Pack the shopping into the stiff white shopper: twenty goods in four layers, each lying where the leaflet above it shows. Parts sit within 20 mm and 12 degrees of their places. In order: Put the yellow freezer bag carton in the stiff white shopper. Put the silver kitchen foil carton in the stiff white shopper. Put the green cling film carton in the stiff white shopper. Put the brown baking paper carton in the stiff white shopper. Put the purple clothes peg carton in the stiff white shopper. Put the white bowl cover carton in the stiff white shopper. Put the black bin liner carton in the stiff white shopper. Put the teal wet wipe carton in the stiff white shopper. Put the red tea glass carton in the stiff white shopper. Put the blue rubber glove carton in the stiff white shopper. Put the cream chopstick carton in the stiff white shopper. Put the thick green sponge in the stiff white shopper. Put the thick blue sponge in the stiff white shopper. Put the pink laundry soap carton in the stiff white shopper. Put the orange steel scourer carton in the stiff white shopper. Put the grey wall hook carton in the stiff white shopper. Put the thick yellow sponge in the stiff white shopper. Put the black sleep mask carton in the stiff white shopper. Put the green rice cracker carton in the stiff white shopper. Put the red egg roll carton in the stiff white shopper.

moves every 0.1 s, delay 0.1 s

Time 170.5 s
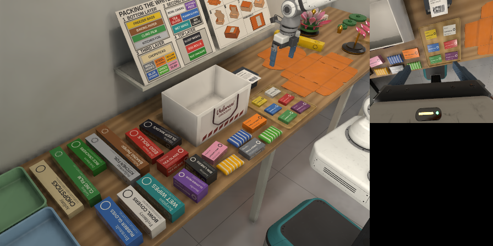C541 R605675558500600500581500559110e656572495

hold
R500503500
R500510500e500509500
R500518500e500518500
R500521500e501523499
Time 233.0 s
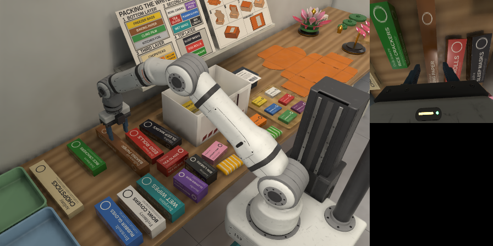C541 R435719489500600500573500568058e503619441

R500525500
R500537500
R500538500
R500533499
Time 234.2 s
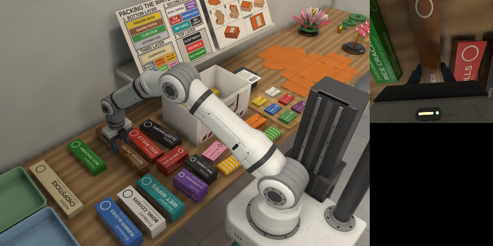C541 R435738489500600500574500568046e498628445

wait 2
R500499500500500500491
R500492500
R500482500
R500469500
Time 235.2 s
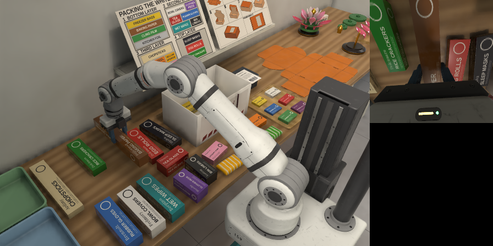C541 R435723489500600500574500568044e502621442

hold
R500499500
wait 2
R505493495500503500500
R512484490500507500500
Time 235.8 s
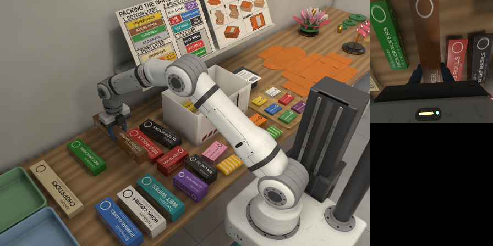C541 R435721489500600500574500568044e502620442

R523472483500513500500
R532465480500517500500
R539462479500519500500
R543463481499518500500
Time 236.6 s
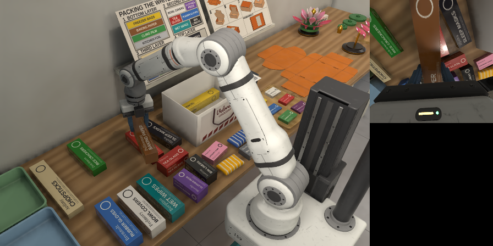C541 R461698477499600500594501534044e526594428

R552483515500517499500
R548487529499519499500
R541492542500520499500
R535496548500520500500
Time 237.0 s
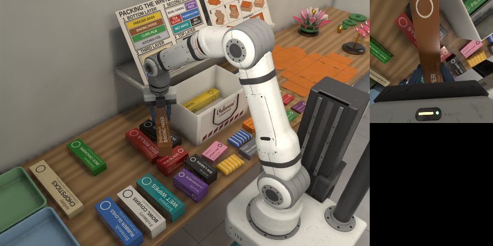C541 R482691482500600500599500510044e539587425

R531498551500520500500
R529499552500520500500
R528499553501520499500
R528499553501520499500
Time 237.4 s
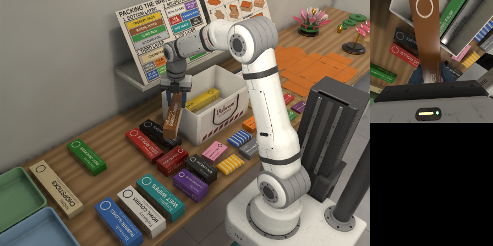C541 R495690502499600499598501482044e542589434

R528499553501520499500
R528499553500519500500
R528499552500519500500
R528499552501520500500
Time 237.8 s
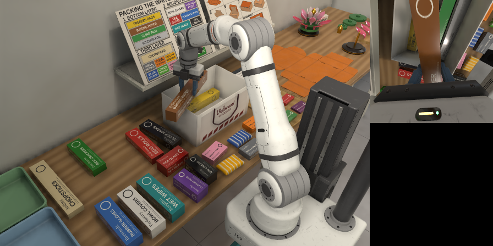C541 R506689523500600499590500456044e544595446

R528499552501520500500
R527499550501518500500
R521500540500514500500
R515500527500510499500
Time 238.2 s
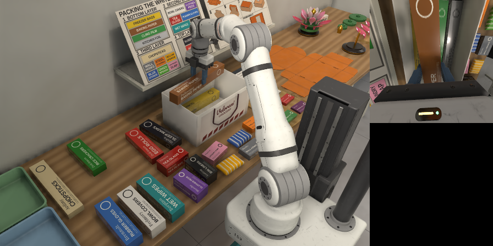C541 R519689546499600500573500431044e547607462

R507499514501506499500
R503499506501503500500
R501499502
hold
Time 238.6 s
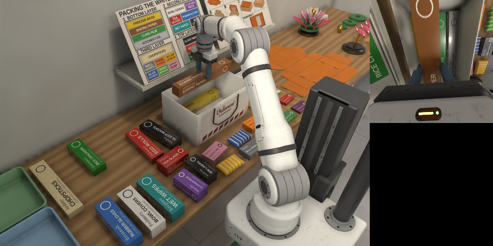C541 R522689551500600500567500426044e548609465

hold
hold
R498509500
R498520500
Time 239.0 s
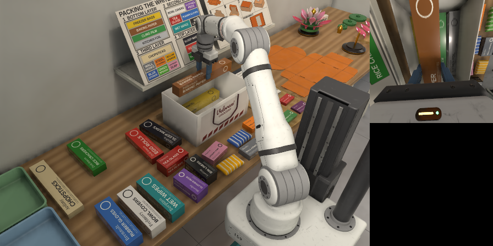C541 R522689552500600500567500426044e548609465

R498536500
R499546500
R500554499
R500555499
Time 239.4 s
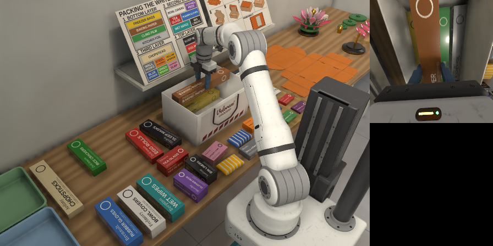C541 R521705552500600500567500426044e547613468

R500552499
R500547499
R502537497
R504525495
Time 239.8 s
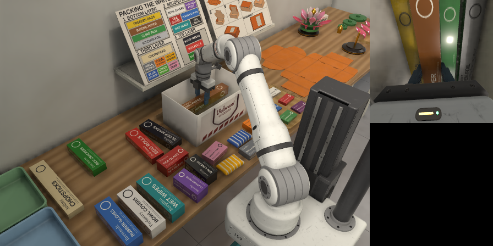C541 R521727551500600500567500426044e545622474

R509511491
R512504487
R510499489
hold
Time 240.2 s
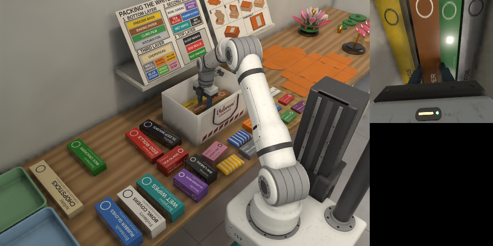C541 R525730548499600500567501426044e546621474

R496497504
R491497509
R492504508
R497514503
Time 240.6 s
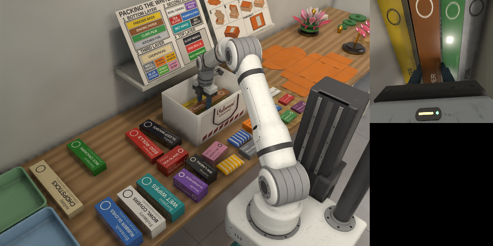C541 R523730550500600500567500426044e546621474

R500519500
R500519500
R500513500
R500507499
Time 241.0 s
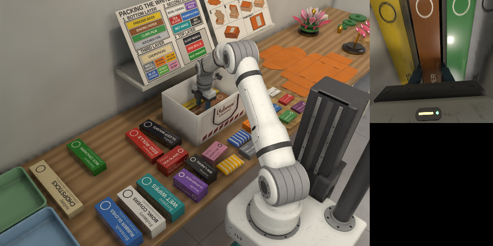C541 R523737550500600500567500426044e545626477

hold
hold
R500503499500500500514
R500503499500500500507
hold
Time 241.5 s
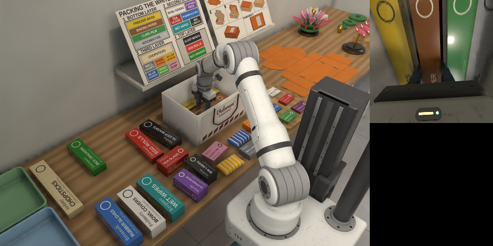C541 R523737550499600500567500426045e545626477

hold
R500495500
R500487500
R500473500
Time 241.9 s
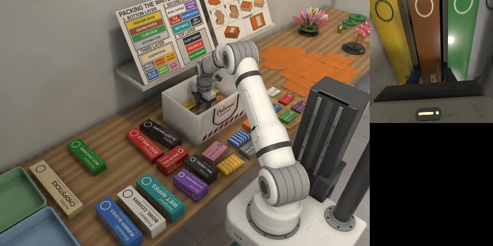C541 R523738550500600500567500426051e545626477

R501461499
R501451499
R501444499
R500441498500499499500
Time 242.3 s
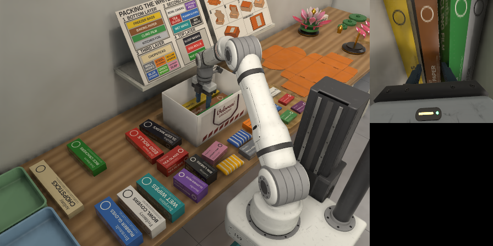C541 R523724550499600500567500426051e546619473

R499442493500497499500
R497449482500492500517
R495460469499487500500
R493474458499483500500
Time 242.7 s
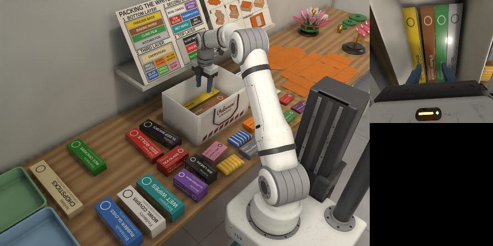C541 R522702547500600500571500429051e548608464

R493487453500481500500
R493496450500480500500
R493499450499480500500
R492500450499480500500
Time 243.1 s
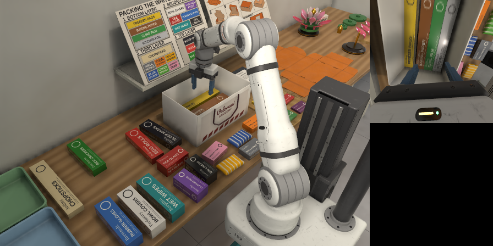C541 R520695529500600501586500449068e549596450

R492500450499480500500
R492501450500480500500
R493503451500480500500
R493506452499480500500
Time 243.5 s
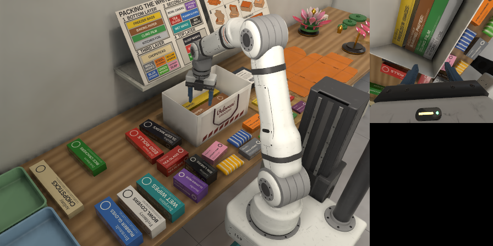C541 R516695509500600500597500475068e550588436

R493507452499480500500
R493509453499480500500
R493511453500480500500
R493514454500479500500
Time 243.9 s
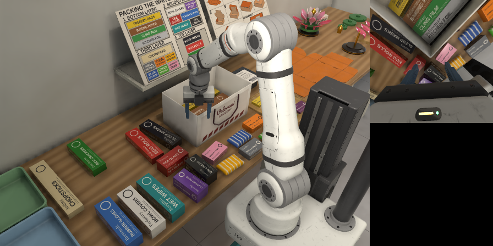C541 R513698489500600500600500504068e551584425

R493516454499479500500
R494518455499480500500
R494520456500480501500
R494522456500480501500
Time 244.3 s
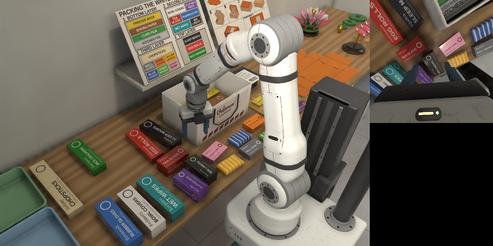C541 R511705471500600500595500532068e551582418

R494524457499480500500
R494525458499480500500
R494525458499480500500
R495522463500483500500
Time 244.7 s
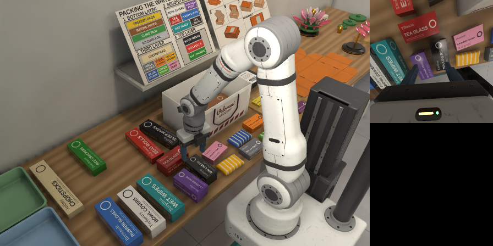C541 R508714453500600500582500557068e548581415

R496516473500487500500
R497510484499492501500
R499505492499496501500
R500502497
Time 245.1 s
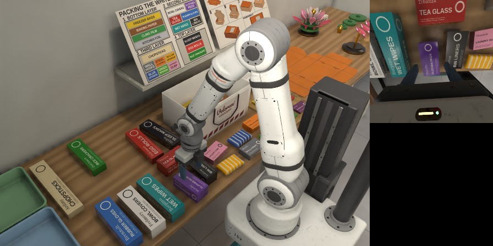C541 R506721442500600500569500572068e544582414

hold
hold
R500509500
R499518500
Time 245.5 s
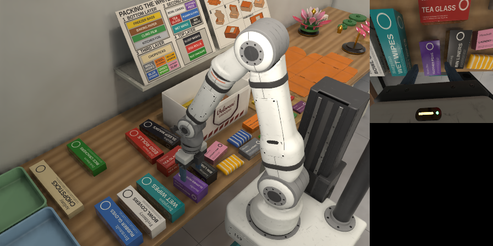C541 R506722441500600500569501573068e543583414

R499527500
R499528500
R500526499
R500520500
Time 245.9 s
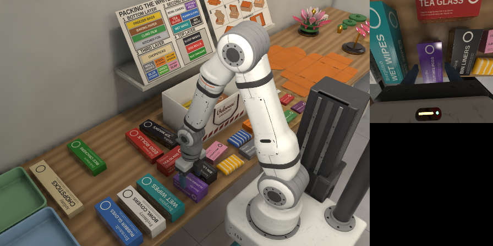C541 R506733441500600499569501573068e535587420

R500511500
hold
hold
R500499500500499500484
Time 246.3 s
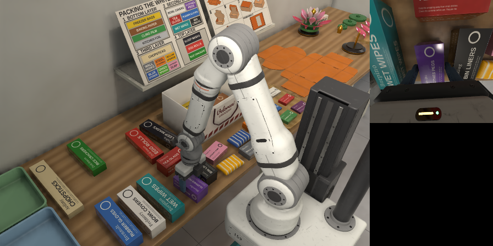C541 R506737441500600500569501573068e530590424

R500500500
hold
hold
R500499500
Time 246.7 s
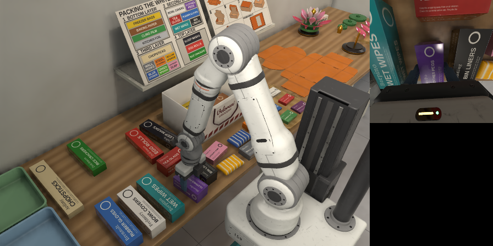C541 R506737441500600500568501573058e530590423

R500492500
R500482500500501500492
R500469500
R500461500
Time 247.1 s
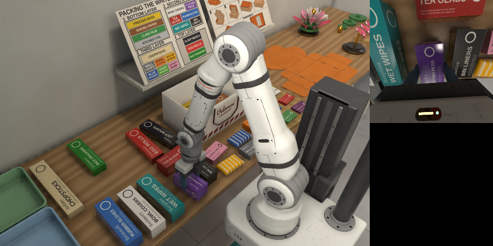C541 R506732441500600499569501573058e533588421

R500464501
R500474500
R500486500
hold
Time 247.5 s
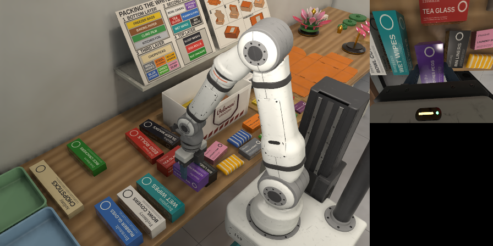C541 R506719441499600500569501573058e545582413

R500499500500500500504
hold
hold
R500500500
hold
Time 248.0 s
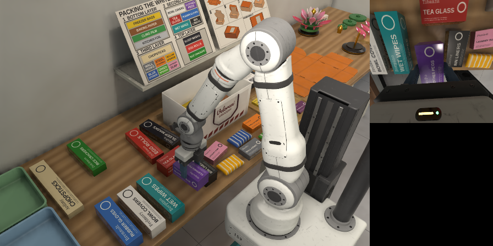C541 R506719441499600500569501573058e546581412

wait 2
R502491506500503499500
R503481514500507499500
R506468525500512500500
R507461533501517500500
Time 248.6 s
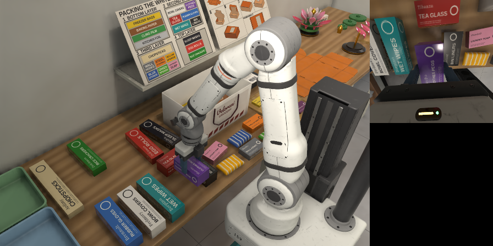C541 R507714445500600499573500568058e549581411

R509458541501520500500
R510460544500520500500
R511464548500521500500
R512468550500521499500
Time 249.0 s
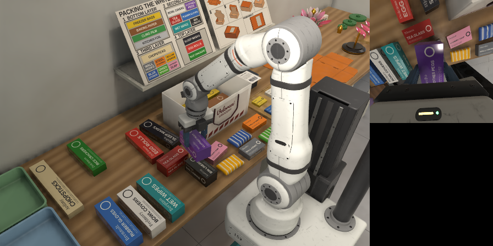C541 R511697461499600499589501546058e557579408

R513473553500521499500
R513477555501521499500
R513482556501521499500
R513486557501521500500
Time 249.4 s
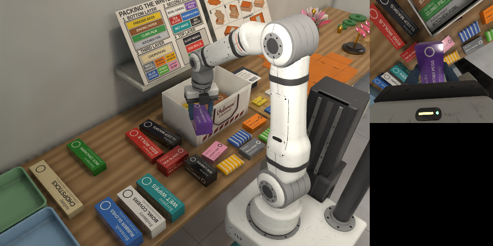C541 R517686485500600500599500515058e557580416

R513491559500521500500
R514494560500520500500
R514498560501519499500
R514501559501519499500
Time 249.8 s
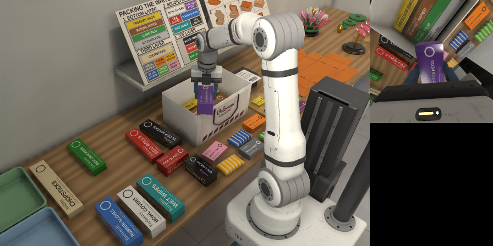C541 R522683506500600499599500490058e555584427

R514503559501519500500
R514504560501519500500
R515505560501518500500
R514505559500518500500
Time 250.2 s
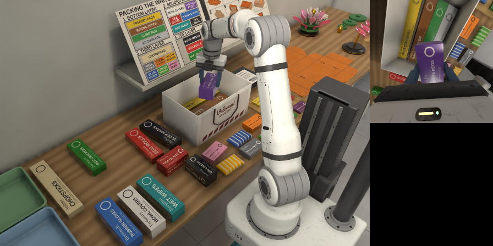C541 R528684530500600499593500464058e553592444

R514505559500519500500
R514505560501519500500
R514505559501518500500
R513504557501517500500
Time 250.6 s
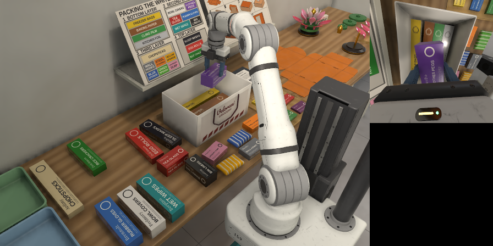C541 R534686554500600499581500441058e553606463

R511504547501514500500
R507503534501510500500
R504501518501506500500
R501500507
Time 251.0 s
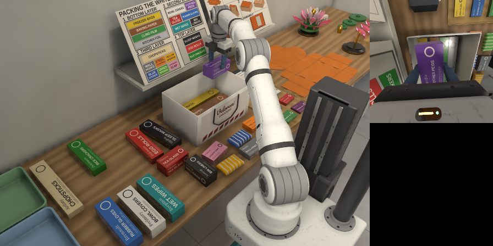C541 R538687571500600500568500427058e554626480

R500499502
hold
hold
hold
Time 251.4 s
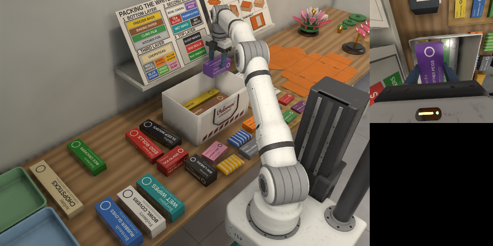C541 R538687572500600500568500427058e554627480

hold
R500509498
R500522497500501500500
R500538497
R500548499
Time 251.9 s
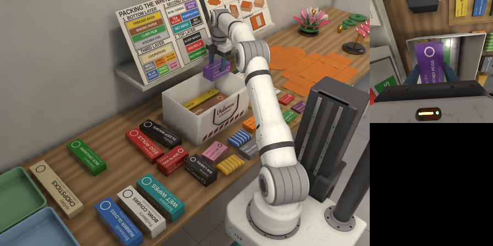C541 R538695571500600500567500426058e554627480

R500553499
R500550499
R500543499
R500537499
